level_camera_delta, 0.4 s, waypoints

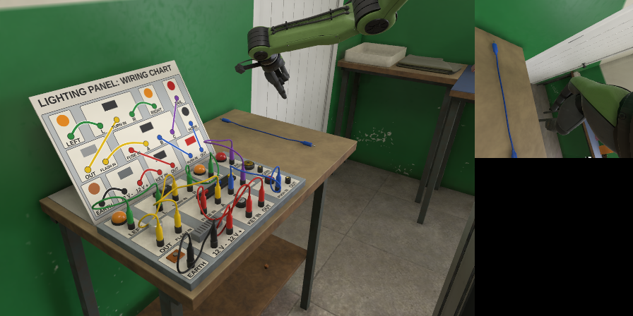R 145 356 1115, 48 87 5, 2 -7 100, 11, tips 15 28 124, 15 65 125, 7 43 74, -10 41 66. Camera 1332, 0 47 88, 100 -1 0

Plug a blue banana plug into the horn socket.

R533485482487543476501t501500499i500500500m500500500r500501499
